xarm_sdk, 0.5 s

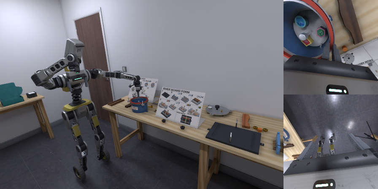R 499 -199 437, 0 0 -100, 0 -100 0, 110. L 432 495 127, 0 0 -100, -70 71 0, 9. Base. Camera 1510 -686 699, -62 71 -33, 77 63 -9
right.set_servo_cartesian([498.8, -199.1, 437.0, 180.0, 0.0, 0.0])
right.set_gripper_position(850)
left.set_servo_cartesian([431.7, 495.1, 126.6, -179.9, -0.2, -135.5])
left.set_gripper_position(69)
base.move(0.0, 0.0, 0.0)

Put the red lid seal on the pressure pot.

right.set_servo_cartesian([498.9, -199.5, 437.0, 180.0, 0.0, 0.0])
left.set_servo_cartesian([432.0, 495.1, 125.7, -179.9, -0.2, -135.5])
left.set_gripper_position(169)
